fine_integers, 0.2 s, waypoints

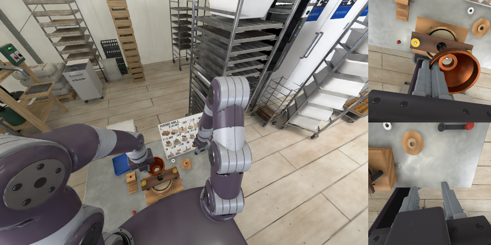R 333 -280 279, 0 0 -100, 18 -98 0, 43. L 301 40 365, 1 1 -100, 1 -100 -1, 5. Base. Camera 14 -32 934, 63 -26 -73, -39 -92 0
33258,-27962,27899,-31262,-2902,25,4315,30134,3991,36533,-31329,-196,-112,523,0,0,0

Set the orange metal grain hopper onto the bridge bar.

33316,-27908,27893,-31265,-2933,-5,4314,29990,3868,30449,-31389,-939,-5,20,2,-4,2
